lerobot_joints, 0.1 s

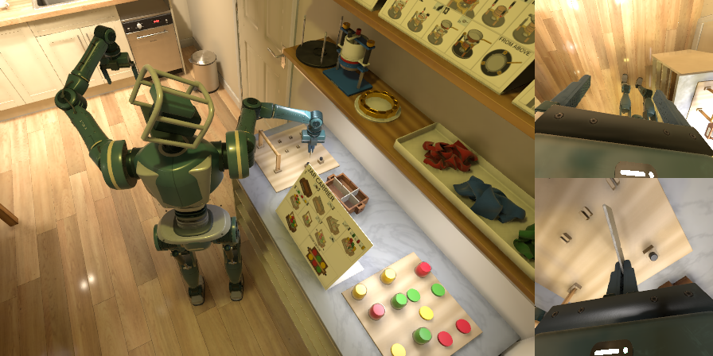R joints 83 8 101 92 98 81 -94, 315 -584 89, 1 0 -100, -12 -99 0, 2. L joints 113 35 -84 65 100 -115 33, 530 262 418, 0 0 -100, 0 -100 0, 110. Torso joints 474. Base. Camera -757 -210 1274, 61 -9 -79, -13 -99 1
{"right_j1.pos": 83.0, "right_j2.pos": 7.5, "right_j3.pos": 100.7, "right_j4.pos": 92.5, "right_j5.pos": 98.0, "right_j6.pos": 80.6, "right_j7.pos": -94.5, "right_grip.pos": 2, "left_j1.pos": 113.1, "left_j2.pos": 35.3, "left_j3.pos": -84.1, "left_j4.pos": 65.0, "left_j5.pos": 99.9, "left_j6.pos": -115.2, "left_j7.pos": 32.9, "left_grip.pos": 100, "t1.pos": 474.0, "forward.pos": 0.0, "left.pos": 0.0, "turn_left.pos": 0.0}

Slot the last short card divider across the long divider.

{"right_j1.pos": 83.2, "right_j2.pos": 13.1, "right_j3.pos": 101.0, "right_j4.pos": 95.5, "right_j5.pos": 97.9, "right_j6.pos": 81.6, "right_j7.pos": -89.9, "right_grip.pos": 0, "left_j1.pos": 113.1, "left_j2.pos": 35.3, "left_j3.pos": -84.1, "left_j4.pos": 65.0, "left_j5.pos": 99.9, "left_j6.pos": -115.2, "left_j7.pos": 32.9, "left_grip.pos": 100, "t1.pos": 474.0, "forward.pos": 0.0, "left.pos": 0.1, "turn_left.pos": 0.0}
